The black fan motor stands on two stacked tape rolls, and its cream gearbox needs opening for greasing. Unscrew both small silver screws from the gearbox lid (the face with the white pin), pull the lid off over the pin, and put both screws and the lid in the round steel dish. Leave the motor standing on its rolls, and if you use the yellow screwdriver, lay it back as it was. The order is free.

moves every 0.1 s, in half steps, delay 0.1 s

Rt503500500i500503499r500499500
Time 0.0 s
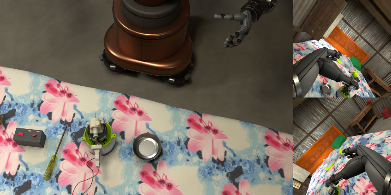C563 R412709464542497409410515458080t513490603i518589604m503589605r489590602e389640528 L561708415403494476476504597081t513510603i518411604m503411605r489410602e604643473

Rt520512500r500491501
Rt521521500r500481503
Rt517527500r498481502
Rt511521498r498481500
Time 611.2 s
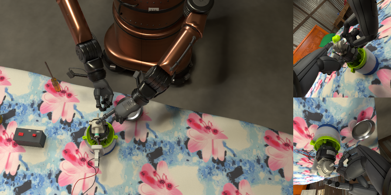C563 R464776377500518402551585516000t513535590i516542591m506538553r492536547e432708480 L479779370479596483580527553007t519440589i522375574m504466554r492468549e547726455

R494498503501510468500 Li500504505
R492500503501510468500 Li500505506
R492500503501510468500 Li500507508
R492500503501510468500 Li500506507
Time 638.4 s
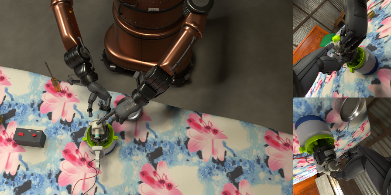C563 R463775372495521402586551507030t513510605i512569605m506537562r492534555e428730487 L479779370479596482580527554007t519440589i523375575m504466554r492468549e547726455

R508500499491482529500 L500500500i500500499
R510500499491482529500 L500502500i499504506
R508502499491482529500 Li498507510
R508500497491484529500 Li498507509
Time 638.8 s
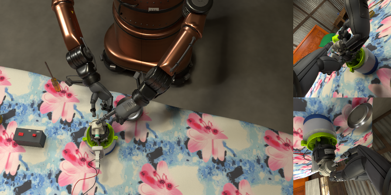C563 R465775372504514401572569513030t513510605i512569605m506537562r492534555e429729486 L479780370479596483580527553008t519440589i524374573m504466554r492468549e546727455

R508502499493484529500 L500502502i498510512
R508502499493482529500 Li498510512
R506502497494486523500
Li499510511
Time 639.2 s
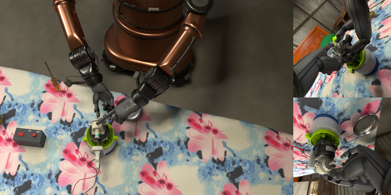C563 R467775372515509402553583516030t513510605i512569605m506537562r492534555e431727484 L479779370478596482580528553006t519440589i522377577m504466554r492468549e546727455

Li500512512
Li500513513
L504508502i501513513
L504508502i501513513
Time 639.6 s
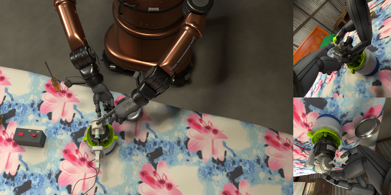C563 R468775372517509402548586516030t513510605i512569605m506537562r492534555e431727484 L479779370477596482580529553006t519440589i522378580m504466554r492468549e547727455

L504508502i501514513
L504508502
Rt500499500i500501500 Li500512511
Rt500495501i500506501 Li499511510
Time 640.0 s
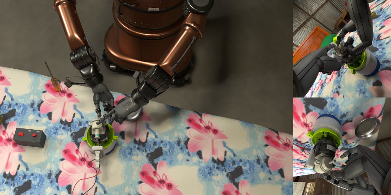C563 R468775372517509402549586516030t513510605i512569605m506537562r492534555e431727484 L479778370477596482579529553005t519440589i523380582m504466554r492468549e547726455

Rt500488500i500513500 Li498511510
Rt500483499i500517499 Li498510509
Rt500484498i501514498 Li498510509
hold
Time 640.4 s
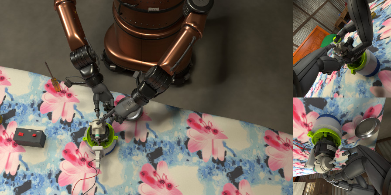C563 R468775372517509402549586516051t513497605i512584605m506537562r492534555e431727484 L479778370477596482579529553005t519440589i522380581m504466554r492468549e547726455

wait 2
Li500510509
Rt500508501i499492500 L504508502i500509509
Rt500512497i499488495 Li501508508
Rt500513494i500487492 L506506499i502506507
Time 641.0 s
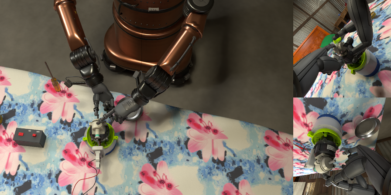C563 R468775372517509402549586516054t513493604i513583605m506537562r492534555e431727484 L479778370477596482580529553005t519440589i522380581m504466554r492468549e547726455

Rt500512488i500489487
Rt500511489i501490491
Rt501512492i501490494 L502506502i499507508
Rt501511496i501491498 Li498508508
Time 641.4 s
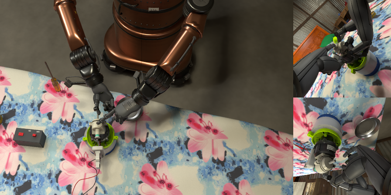C563 R468775372517509402549586516030t513509593i513567592m506537562r492534555e431727484 L479778370478596482580529553005t519440589i524379581m504466554r492468549e547726455

Rt501511499i501488500 L502504502i497507507
Rt501510500i501488501 Li497503503
Ri501495500 Li498503503
Ri501496500
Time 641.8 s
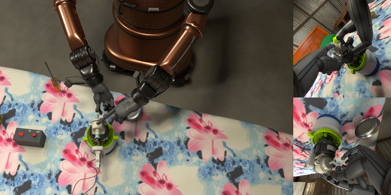C563 R468776372517509402549586516010t514522591i515554592m506537562r492534555e431727484 L479778370478596482580528553005t519440589i522379580m504466554r492468549e547726455

Rt500502500 Li500505504
Rt499499498i501492497m500500499r500500499 Li500505505
Rt500498500i500499500m500500501r500500501 Li501507506
Rt500501499i500498499r500500501 Li501507508
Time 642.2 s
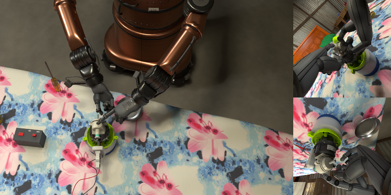C563 R468776372517509402549586516005t514525590i515549591m506537561r492534555e431727484 L479778370478596482580528553005t519440589i522379580m504466554r492468549e547726455

Rt501510496i501493496m500500499r500500499 Li502507508
Rt500504500i499502501m499500500r500500499 Li502505507
Rt501504499i501498499m500500499
Rt500498503i499506503m500500501r500500501 Li500506507
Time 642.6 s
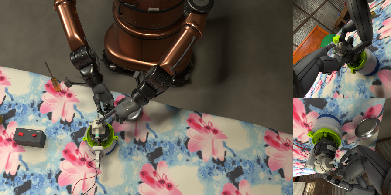C563 R468775372517509402549586516000t515530589i516547590m505537562r492534555e431727484 L479778370478596482580528553005t519440589i524379581m504466554r492468549e547726455

Rt500498501 Li499507507
Li498502503
Li498500499
R502500498 Li498499498
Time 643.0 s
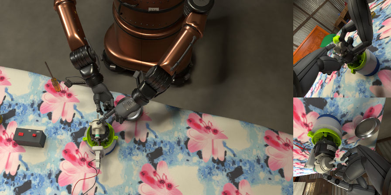C563 R468775372517509402549586516003t515528590i515551592m505537562r492534556e431727484 L479778370478596482580528553005t519440589i523379581m504466554r492468549e547726455

R501498494498500502500 Li498499497
R501498490 Li499502502
R503500490 Li499505506
R503500490 Li501508510
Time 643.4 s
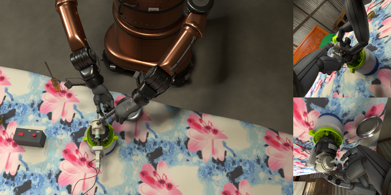C563 R468775370517508402548586516004t515528590i515551592m505537562r492534556e433727483 L479779370479596482580528553006t519440589i521377577m504466554r492468549e547726455

R501498488 L500502500i502507508
R501498492 Li503507508
R502500496 Li502507508
hold
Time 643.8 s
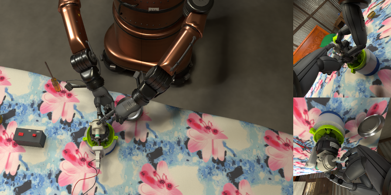C563 R469775368517508402548586516004t515528590i515551592m505537562r492534556e436728482 L479778370478596482580528553005t519440589i523379580m504466554r492468549e547726455

Li501507508
Li500508509
L500504502i499509509
Li498506507
R500500498 Li498502501
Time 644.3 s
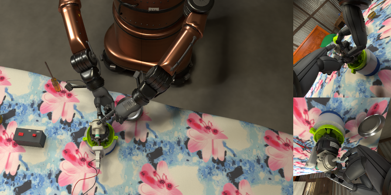C563 R469775368517508402548586516004t515528590i515551592m505537562r492534556e437728482 L479778370478596482579529553005t519440589i523380582m504466554r492468549e547726455

R500500496 Li499499498
R501500494 Li500495493
R499500494 L502504502i501495493
Li502495493
